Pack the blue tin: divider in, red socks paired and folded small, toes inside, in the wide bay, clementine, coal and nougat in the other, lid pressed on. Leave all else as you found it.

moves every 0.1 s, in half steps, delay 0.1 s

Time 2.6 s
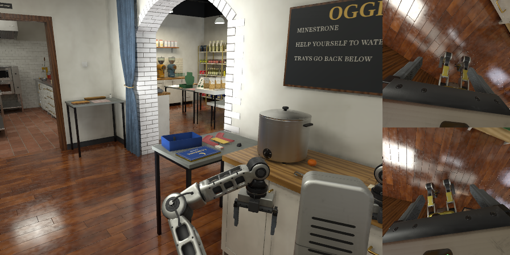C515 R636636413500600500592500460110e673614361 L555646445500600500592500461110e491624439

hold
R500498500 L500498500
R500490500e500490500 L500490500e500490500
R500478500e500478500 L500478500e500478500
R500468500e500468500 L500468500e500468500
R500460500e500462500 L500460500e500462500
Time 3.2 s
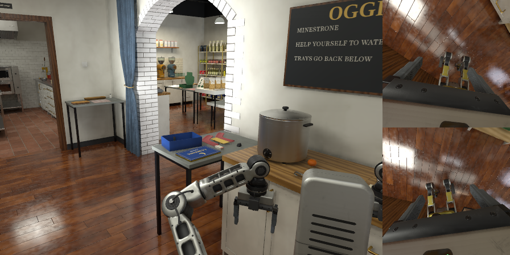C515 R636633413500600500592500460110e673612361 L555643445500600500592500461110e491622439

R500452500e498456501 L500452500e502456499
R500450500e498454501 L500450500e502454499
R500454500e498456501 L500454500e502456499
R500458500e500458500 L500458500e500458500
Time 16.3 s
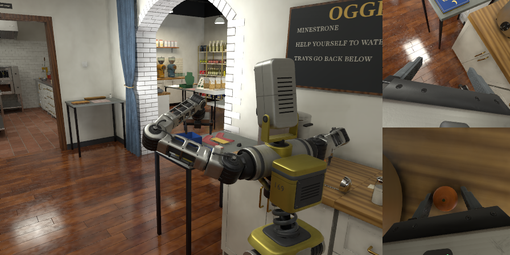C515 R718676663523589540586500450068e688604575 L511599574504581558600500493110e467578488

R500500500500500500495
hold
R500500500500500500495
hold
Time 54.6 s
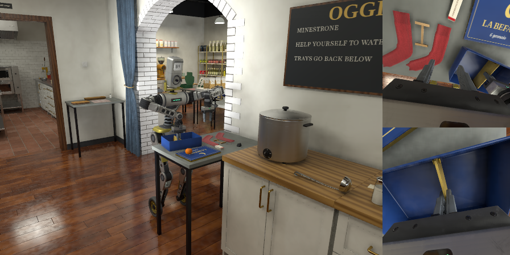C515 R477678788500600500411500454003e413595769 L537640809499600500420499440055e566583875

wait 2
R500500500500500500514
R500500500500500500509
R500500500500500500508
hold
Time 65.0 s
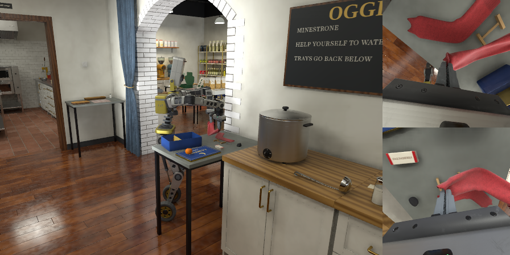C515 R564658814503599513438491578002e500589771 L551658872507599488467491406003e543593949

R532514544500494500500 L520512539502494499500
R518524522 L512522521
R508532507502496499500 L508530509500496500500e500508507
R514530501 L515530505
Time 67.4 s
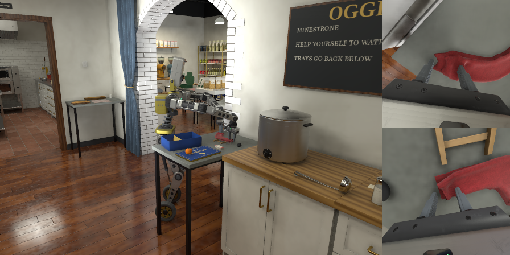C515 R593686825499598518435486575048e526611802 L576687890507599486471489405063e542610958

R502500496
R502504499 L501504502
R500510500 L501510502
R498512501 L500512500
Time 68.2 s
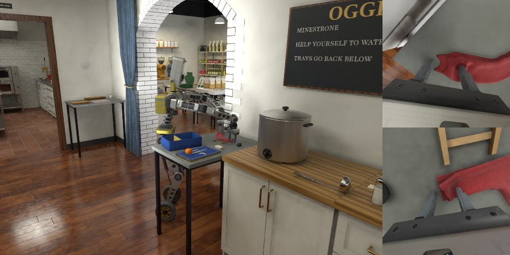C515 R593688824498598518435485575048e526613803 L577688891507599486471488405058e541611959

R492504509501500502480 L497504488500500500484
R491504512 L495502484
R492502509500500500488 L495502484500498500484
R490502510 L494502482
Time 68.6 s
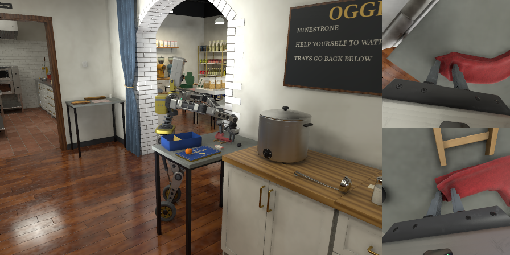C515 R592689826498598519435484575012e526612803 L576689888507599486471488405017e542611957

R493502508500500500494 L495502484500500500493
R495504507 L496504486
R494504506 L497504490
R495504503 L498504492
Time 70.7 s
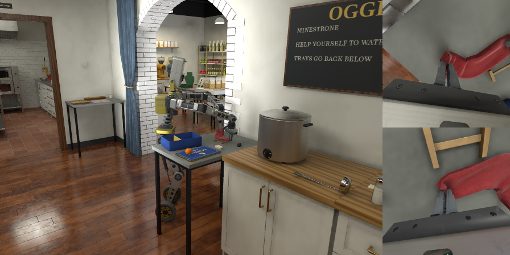C515 R590689828498598519435484575004e525611800 L573677874505599491487491401006e544606945

L493494448507478505500
L492504451506478503500
L492512454505478504500
L494520457505480504500e488510440
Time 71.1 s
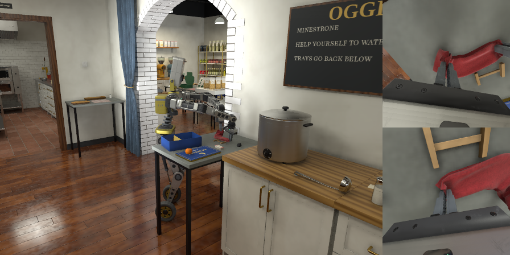C515 R590689828498598519435484575004e525611800 L572677863503600496504496400006e543606932

L495526464504484502500
L497532471504488502500
L498534480503492501500
L499530487501494502500
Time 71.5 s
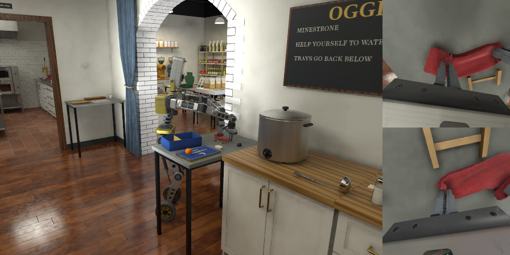C515 R590689828498598519435484575004e525611800 L571683856500600499515499401006e540610920

L499520491
L500512496500498500509
L500506496
L501502495500500500511
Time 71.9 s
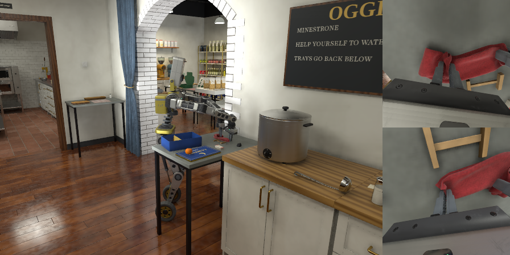C515 R590689828498598519435484575004e525611800 L571686854499600500518500402015e539613916

L503498494
L501498495500500500504
L500500496
L501494497
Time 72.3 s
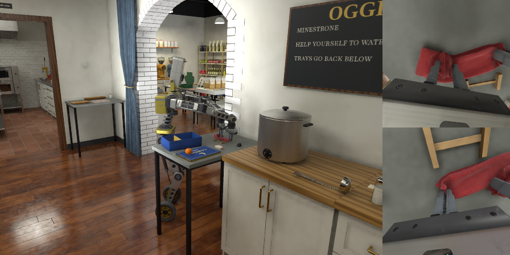C515 R590689828498598519435484575004e525611800 L571686853499600500518500402030e538613915

L501470497
L499442503500502500500
L496436521500510500500
L490444543500518500500e522452561
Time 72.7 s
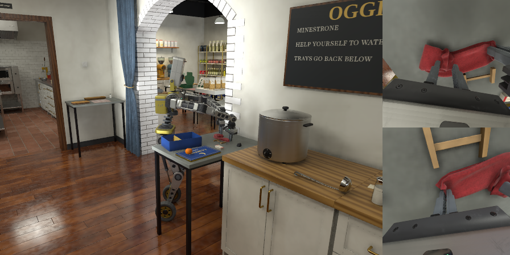C515 R590689828498598519435484575004e525611800 L571678853500600500516500401030e539610916

L483456570500530500500
L476466590501540502500
L474470598501544502500
L470472600500544500500
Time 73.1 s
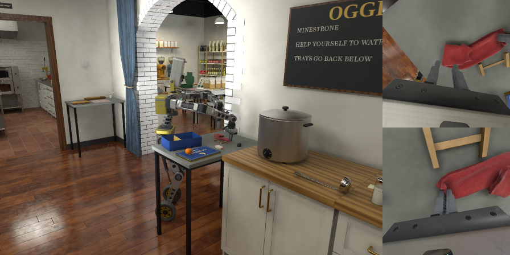C515 R590689828498598519435484575004e525611800 L566669869500600500492500400030e543601934

L470470600500544500500
L472470599501544502500e485478601
L472472599501544502500e477478596
L473472597501544502500e469478594
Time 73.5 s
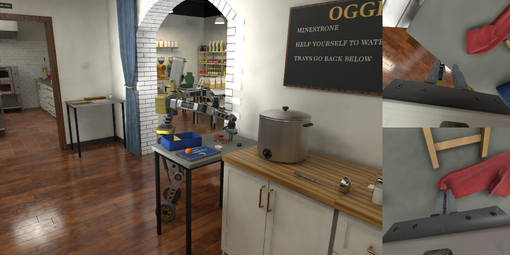C515 R590689828498598519435484575004e525611800 L560662891500600499460499408030e542596957

L475476588501540502500
L479478575501534502500
L486484552501524502500
L493490532503514501500
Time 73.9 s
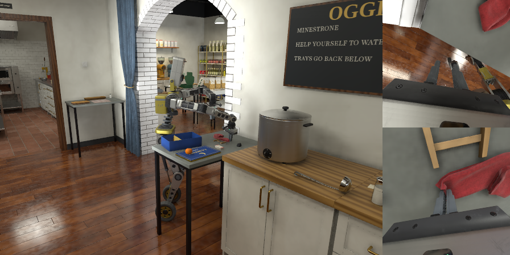C515 R590689828498598519435484575004e525611800 L554656908500600499437499423030e534593976

L496496514503508501500
hold
hold
hold
R496482505
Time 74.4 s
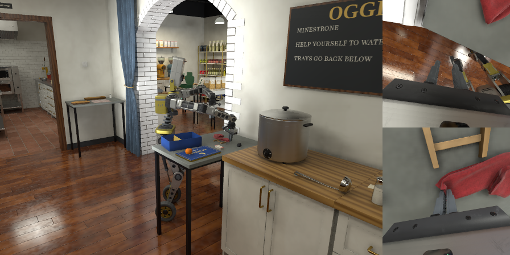C515 R590689828498598519435484575004e525611800 L554656911500600500433500426030e532593980

R493460511
R490450519499502498500
R487452526496504498500 L501500502
R482456533496504498500
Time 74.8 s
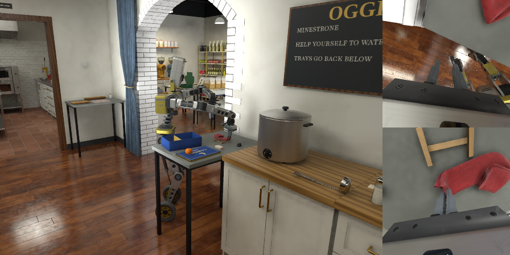C515 R588681831499598518436485575004e524606798 L554656911500600500433500426030e532593979

R477460536496506498500
R475466540496506498500e495460496
R475474545495506496500
R473484548494508497500
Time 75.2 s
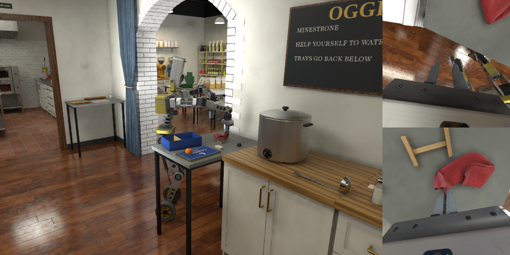C515 R583673839502599515439489579004e523598796 L554656911500600500433500426030e532593980

R471490549495508499500
R471496549496506498500
R471504549495506496500
R473514546495506496500
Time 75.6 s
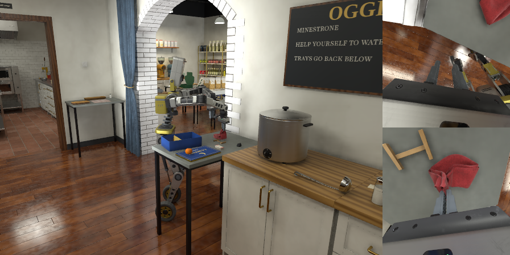C515 R576671850505599510443494582004e524593798 L554656911500600500433500426030e532593980

R475524540496506498500
R478532534496506498500
R483536526
R488536519497502499500
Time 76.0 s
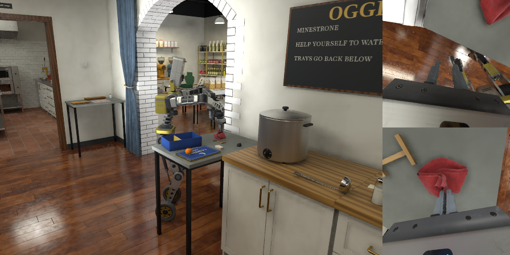C515 R571677858508599507447498585004e526592803 L554656911500600500433500426030e532593980

R492534514
R496526509
R499516505500502500511
R500506504
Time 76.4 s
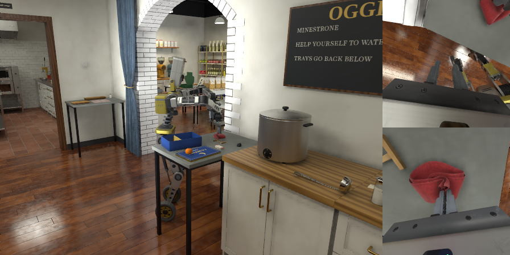C515 R570683861508600506448499585004e528595806 L554656911500600500433500426030e532593980

R500500507499500498520
R500498507
R500498507500500500504
R500498504
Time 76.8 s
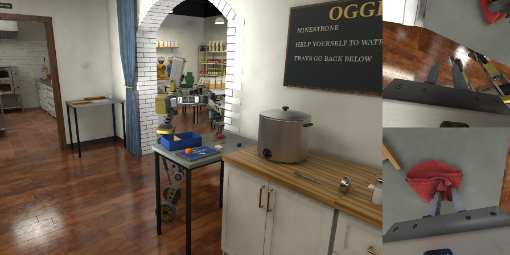C515 R570683863509599505448500585030e528596807 L554656911500600500433500426030e532593980

R499494503
R500476500
R501456497500496500515
R500458493498474501500
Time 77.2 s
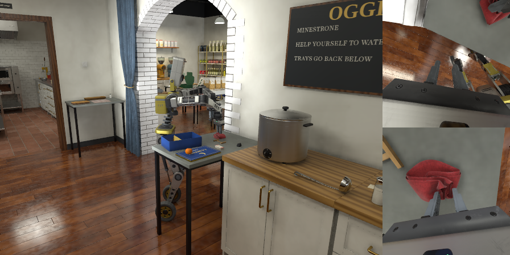C515 R570680863509599505448500585043e528594807 L554656911500600500433500426030e532593980

R498472489497450502522
R500482484495430503500e495492491
R501488481493416504522
R501492478493412504500
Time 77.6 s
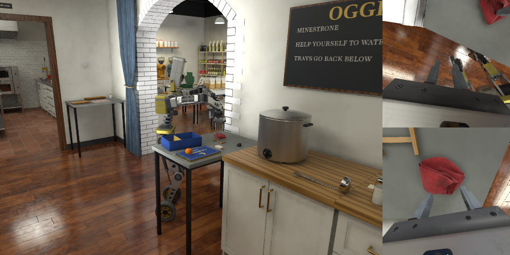C515 R570674860505600505418501557082e526591805 L554656911500600500433500426030e532593980

R501496478493414504515
R501498481494422501500
R501498486494436501505
R501498490497456502500
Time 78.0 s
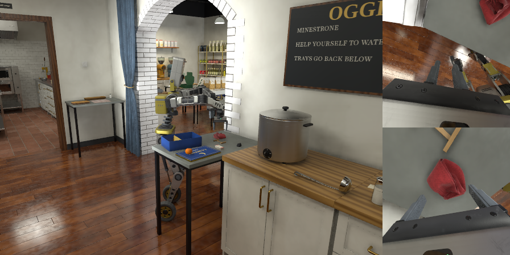C515 R570673856501600502400501499110e526593803 L554656911500600500433500426030e532593980

R499500494498474501500
R498500497498488501500
R500500500
hold
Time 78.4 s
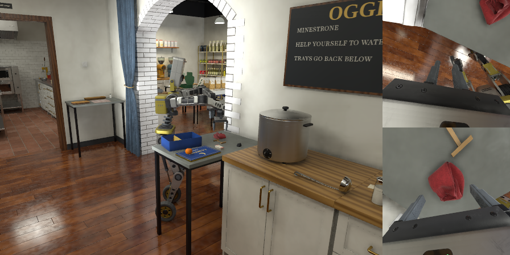C515 R570672855499600500402499482110e526594803 L554656911500600500433500426030e532593980

hold
R497522495510500501500
R493544492520500502500
R493548492520502502500
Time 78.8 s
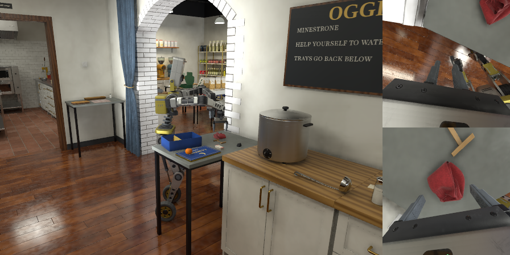C515 R569676854499600505402499482110e526595801 L554656911500600500433500426030e532593980

R497540495513502502500
R499538498
R502536499 L500500500
R502530499
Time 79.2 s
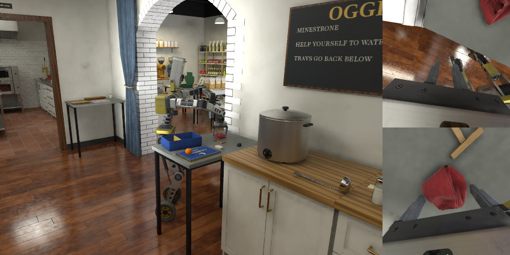C515 R569685853497599513402500483110e524602797 L554656911500600500433500426030e532593980

R502524499
R500516500
R500508500500500500480
R502504499
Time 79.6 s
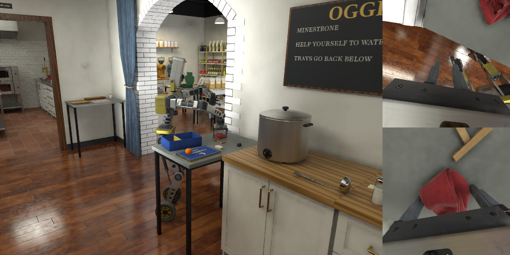C515 R569689853497599513402500482110e525605798 L554656911500600500433500426030e532593980

hold
R500500500
R500500500500500500479
hold
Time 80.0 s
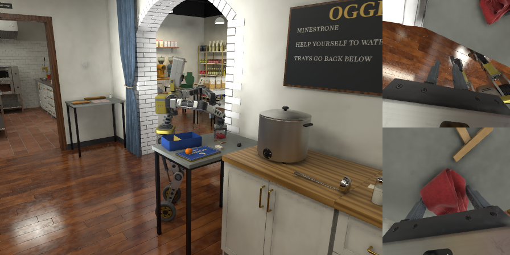C515 R569690853498599513402500482075e525606799 L554656911500600500433500426030e532593980

hold
hold
R500500500500500500490
R500500500500500500490
R500500500500500500490
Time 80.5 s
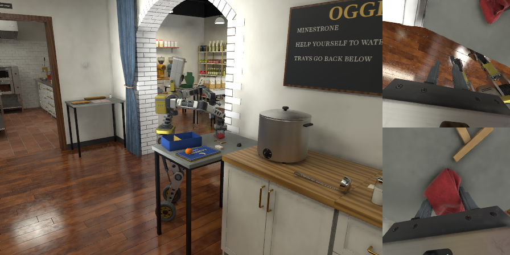C515 R569690853497599513402500482059e525606799 L554656911500600500433500426030e532593980

hold
hold
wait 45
R500500500500500500490
R500500500500500500490
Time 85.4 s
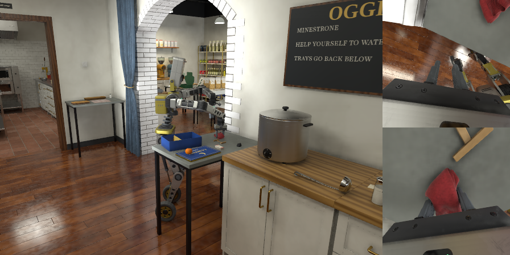C515 R569690853497599513402500482049e525606799 L554656911500600500433500426030e532593980

R500500500500500500490
R500500500500500500490
hold
R500500500500500500497
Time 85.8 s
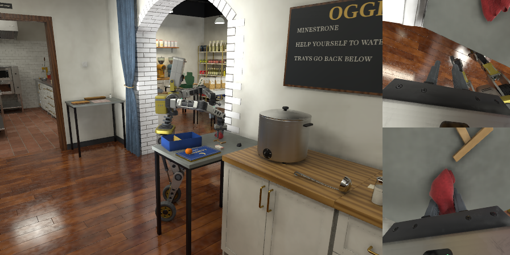C515 R569690853497599513402500482029e525606799 L554656911500600500433500426030e532593980

hold
hold
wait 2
R500496500
R500470500500500500504e499478494
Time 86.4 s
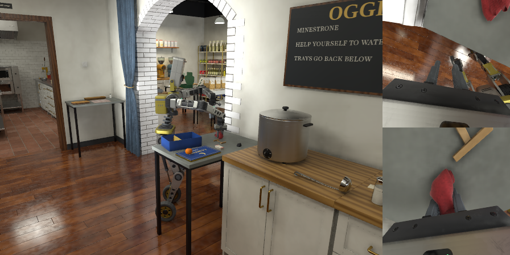C515 R569689853497599513402500482027e525606799 L554656911500600500433500426030e532593980

R502442499e494464490
R500430500500500500497e494460490
R497428499e491458489
R494428497500500500497
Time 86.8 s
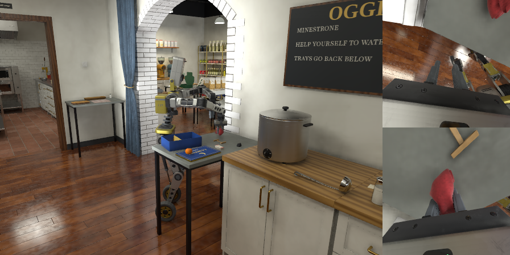C515 R569677853498599513402500482028e524599797 L554656911500600500433500426030e532593980

R489434493
R476444482503496501500
R460460470503494501500
R439476455504492502500
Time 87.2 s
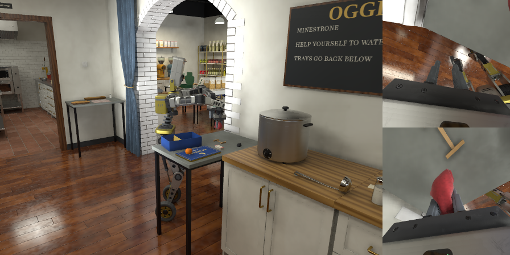C515 R565664850498599514402500481025e520592792 L554656911500600500433500426030e532593980

R422486446504490502500 L504498495500496500510
R415494438504490502504 L529488474498480497500
R414496436504490502500 L553478453497466495521
R410498437504490502497e412504433 L565474441497458495500
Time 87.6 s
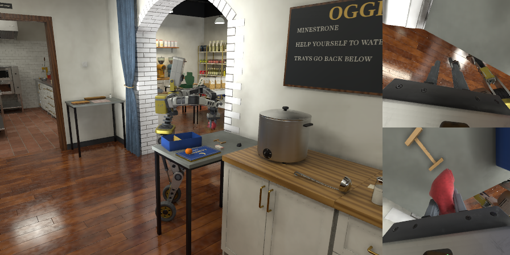C515 R549661838496599516403500474029e508590777 L558654908501600499441500420030e534592977

R407498439504490502500e408510440 L566474438499456494531
R408498438505488504500e397520442 L565474441499456494500
R411498434505488504500e391524452 L565476444496458493507
R412500436504490502500 L555480452496464493500
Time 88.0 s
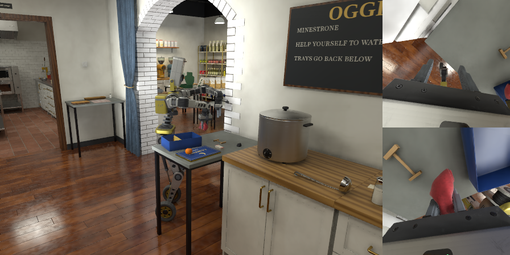C515 R529660824493598519406500466026e487593763 L573648895505600499470501405068e539590963

R411500438504490502500 L544482460499472494500
R410500437504488502500 L530486471500480496500
R410498437504488502500 L519492482499488498500
R417496444502490503500 L509496492499494498500
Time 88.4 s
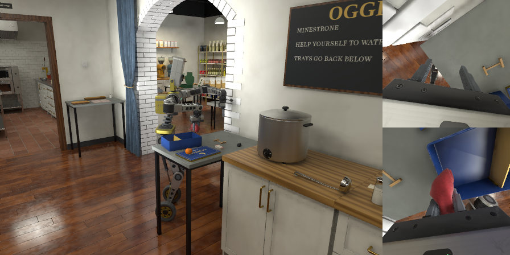C515 R510660810491597522409501459026e460601756 L581645887508600499488500401068e542589951

R429496453502492503500 L503500498499498498505
R449498465502494503500 L500500500
R468500477 L500500500500500500497
R487500489 L500500500
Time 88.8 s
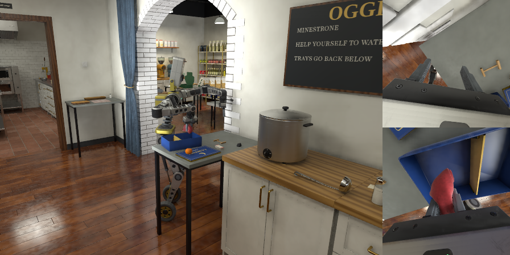C515 R496659801489597524411501454026e437610759 L582645887509600499490500400073e542589950

hold
hold
R499500498
hold
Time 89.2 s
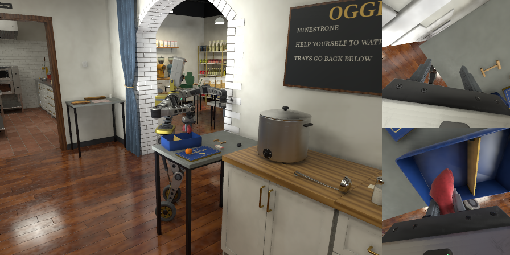C515 R495659800488597523411500454026e435611760 L582645887509600499490500400070e542589950

hold
hold
R502524499e498508501
R502550499
R501558497
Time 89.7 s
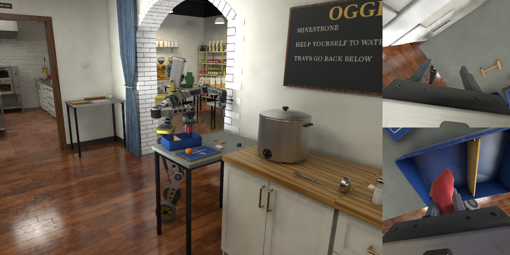C515 R495661800488597523411500454026e435612760 L582645887509600499490500400070e542589950

R499556498
R499552498
R499550498
R499548498
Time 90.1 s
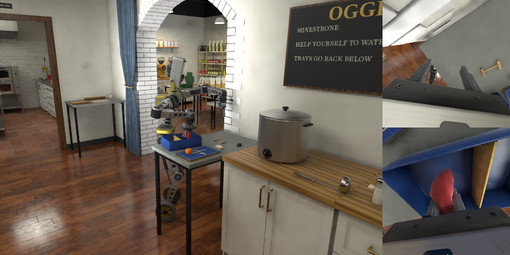C515 R495674800488596523411500454026e436611760 L582645887509600499490500400070e542589950

R498548501e519484493
R499542503e523478491
R501532502e521484492
R502522499e516490495
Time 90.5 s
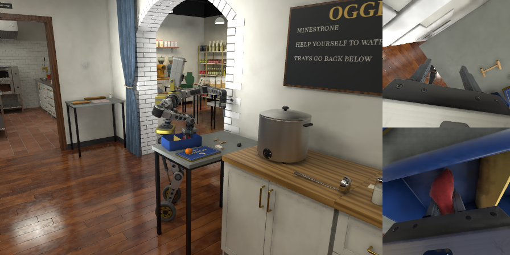C515 R495684800487596523411499454026e440607758 L582645887509600499490500400070e542589950

R502514499499498498523
hold
R500502500500500500500
R500500500
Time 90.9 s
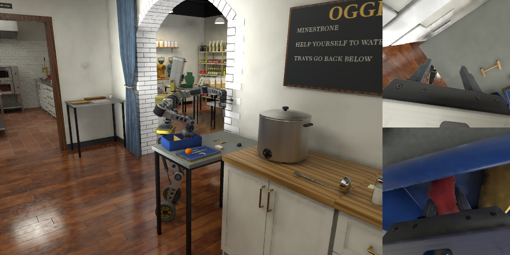C515 R495687800488597523411500454050e442606758 L582645887509600499490500400070e542589950

hold
hold
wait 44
R500500500500500500523
hold
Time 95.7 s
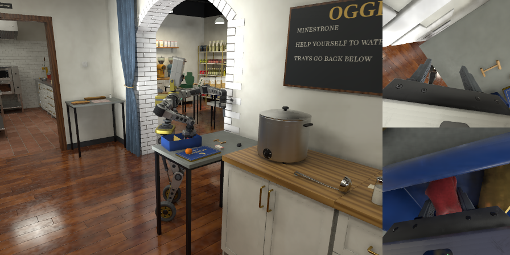C515 R495687800488597523411500454049e442606758 L582645887509600499490500400070e542589950

hold
hold
R500500500500500500523
hold
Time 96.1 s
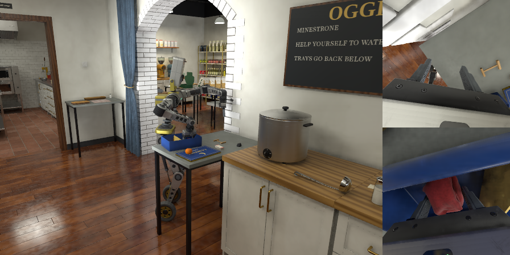C515 R495687800488597523411500454087e442606758 L582645887509600499490500400070e542589950

hold
hold
R500494500
R500466500
R499434498
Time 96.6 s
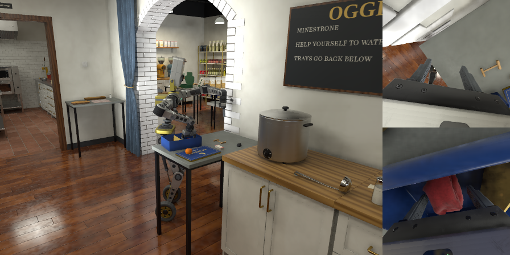C515 R495686800488597523411500454095e442606758 L582645887509600499490500400070e542589950

R497420499
R501418502
R512424505
R526432508500496500494
